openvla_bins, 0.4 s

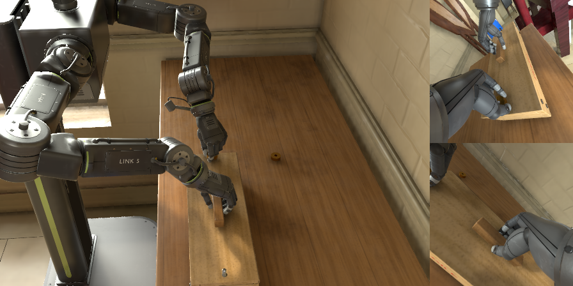R 7 144 1081, 0 77 64, 99 -11 13, 17, tips 13 24 105, 17 53 105, 3 53 105, -11 52 103, -23 52 91. L -16 37 1221, 1 79 62, -47 -54 70, 8, tips 12 -22 103, 15 -48 104, 6 -38 52, -8 -36 47, -18 -35 42. Base. Camera 893, 0 -78 -62

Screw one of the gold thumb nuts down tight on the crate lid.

128 128 128 128 128 128 4 127 127 129 128 128 128 128 128 128 128 128 128 128 128 128 128 128 128 129 147 142 0 128 128 128 127 127 128 128 128 128 128 128 128 128 128 128 128 128 128
